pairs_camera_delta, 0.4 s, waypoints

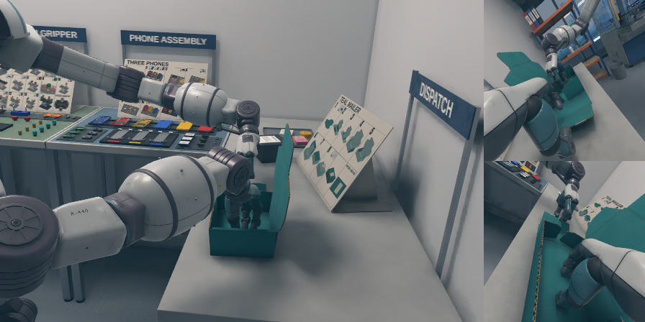R 4 178 1139, 3 92 38, 43 -36 83, 41, tips 19 25 154, 30 86 154, 6 86 154. L 7 75 1380, -1 100 4, -8 -4 100, 26, tips 24 -25 133, 25 -90 135, 9 -54 92. Base. Camera 1447, 4 -93 -36

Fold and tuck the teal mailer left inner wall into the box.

R: position x=-1 y=+11 z=+4 rotation rx=+1.6 ry=+0.0 rz=+0.0 grip=-18 thumb thumb_x=+6 thumb_y=+10 thumb_z=-1 middle middle_x=+0 middle_y=+0 middle_z=+0 | L: position x=+0 y=-5 z=+14 rotation rx=-0.8 ry=+0.1 rz=+0.3 grip=-5 thumb thumb_x=+0 thumb_y=-4 thumb_z=-1 index index_x=+0 index_y=+0 index_z=+0 middle middle_x=+0 middle_y=+0 middle_z=+0 | base forward=+0 left=+0 turn_left=-0.1
